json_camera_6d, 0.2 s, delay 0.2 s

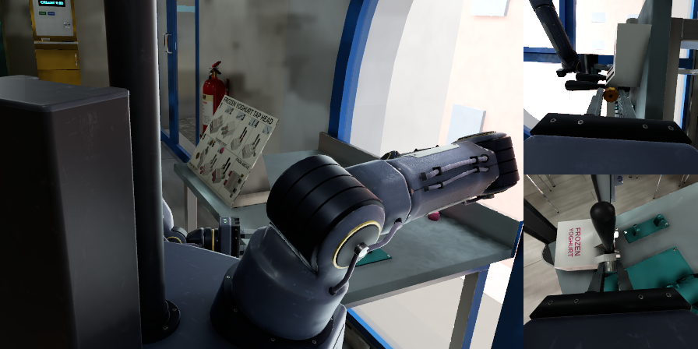R 161 154 1081, -65 74 20, -10 -34 93, 21. L 20 158 1067, 99 0 11, -4 92 38, 27. Base. Camera 563, 4 -94 -34
{"right": {"position": [0.161, 0.154, 1.081], "rotation": [-0.756, -0.584, -0.295, -0.101, -0.341, 0.935], "gripper": 0.021}, "left": {"position": [0.020, 0.158, 1.067], "rotation": [0.098, 0.386, -0.917, -0.045, 0.923, 0.383], "gripper": 0.027}, "base": [0.000, 0.000, 0.000]}

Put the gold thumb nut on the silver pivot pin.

{"right": {"position": [0.161, 0.154, 1.081], "rotation": [-0.756, -0.584, -0.295, -0.101, -0.341, 0.935], "gripper": 0.000}, "left": {"position": [0.024, 0.158, 1.068], "rotation": [0.083, 0.585, -0.807, -0.068, 0.811, 0.581], "gripper": 0.000}, "base": [0.000, 0.000, 0.000]}
